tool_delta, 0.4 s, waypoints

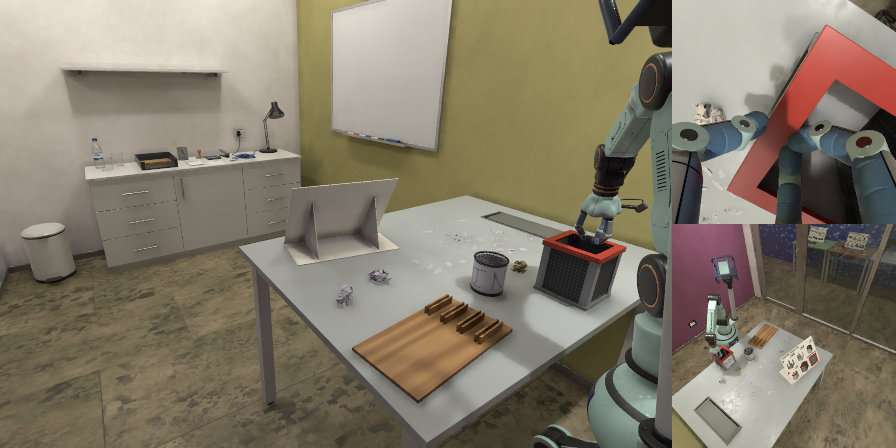R 767 433 1016, 11 99 10, -84 14 -53, 12, tips 0 -22 146, 5 8 140, -5 9 140. Base. Camera 594, 0 36 93, 100 -1 0

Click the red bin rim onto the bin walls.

R500502513500500500505t500533480i479482481m522482479 B500500500
